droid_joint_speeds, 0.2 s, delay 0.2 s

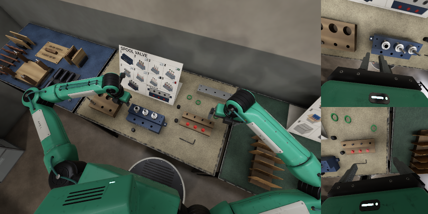R joints 101 59 -86 116 -79 99 -122, 504 -281 233, 0 0 -100, 0 -100 0, 110. L joints 92 56 -82 124 96 -97 63, 468 238 187, 0 0 -100, -10 -100 0, 28. Torso joints 595. Base. Camera 209 -113 942, 36 18 -92, 31 -95 -7

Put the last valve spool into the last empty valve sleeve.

[0.00, 0.00, 0.00, 0.00, 0.00, 0.00, 0.00, 0.00, -0.06, 0.55, 0.09, -0.08, -0.02, -0.06, -0.63, 0.74, 0.000, 0.000, 0.000, 0.00]
